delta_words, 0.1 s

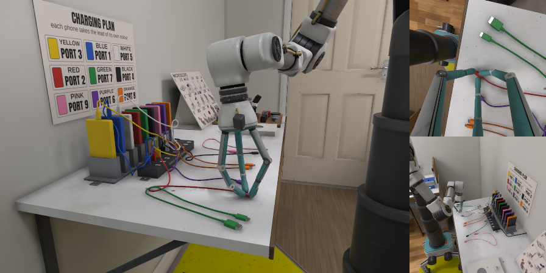R 88 271 548, 13 99 -8, -83 16 54, 12, tips 0 -12 199, 5 7 198, -13 8 197. Base. Camera 286, 0 25 97, 100 2 0

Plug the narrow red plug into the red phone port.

R down 2 away 2 tipaway 0 open 1t500497501i513495503m508493502 B500500500
